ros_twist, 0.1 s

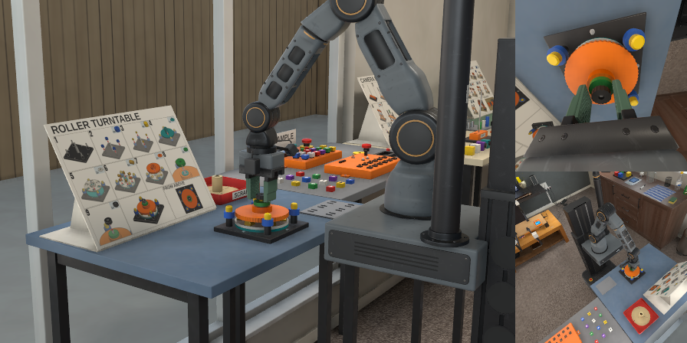R 419 64 86, 0 0 -100, -100 4 0, 36. Base. Camera -470 1409 496, 54 -81 -22, -83 -56 0

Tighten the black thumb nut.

twist: {linear: {x: 0.000, y: 0.000, z: 0.000}, angular: {x: 0.04, y: 0.02, z: 2.22}}
gripper: {position: 0.036}
cmd_vel: {linear: {x: 0.000, y: 0.000}, angular: {z: 0.00}}
